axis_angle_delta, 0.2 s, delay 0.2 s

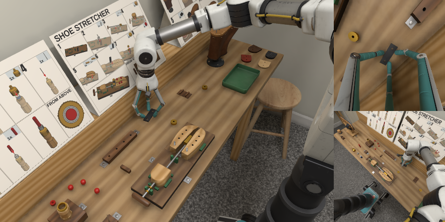R 612 -143 12, 0 0 -100, 99 10 0, 37, tips 0 -24 200, 22 13 199, -22 12 200. Base. Camera 125 551 835, 36 -62 -69, -87 -50 0

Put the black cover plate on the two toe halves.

position: 0.0 0.0 0.0; gripper: 2.2; thumb: 0.0 0.6 0.0; index: -0.6 -0.4 0.0; middle: 0.8 -0.4 0.0
